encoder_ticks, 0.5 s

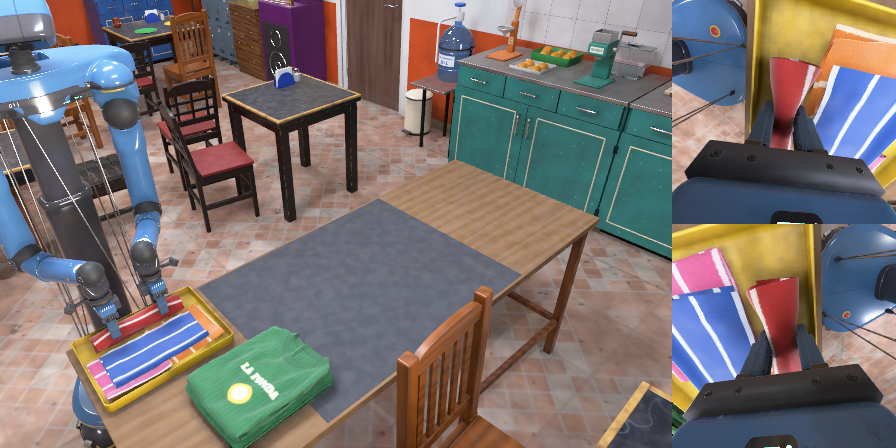R joints -21 -2 106 -1 -102 -68, 409 -95 838, 5 0 -100, -100 2 -5, 36. L joints -25 0 103 -1 -101 -66, 413 64 837, 5 0 -100, 100 -2 5, 30. Torso joints 719. Base. Camera 1748 -298 1981, -63 54 -56, 67 75 -3
1812,2024,3257,2039,891,1269,36,1762,2053,3223,2036,895,1297,30,719,0,0,2048

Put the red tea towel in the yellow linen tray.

1815,2037,3239,2045,877,1267,46,1765,2061,3211,2039,883,1295,46,719,0,0,2048
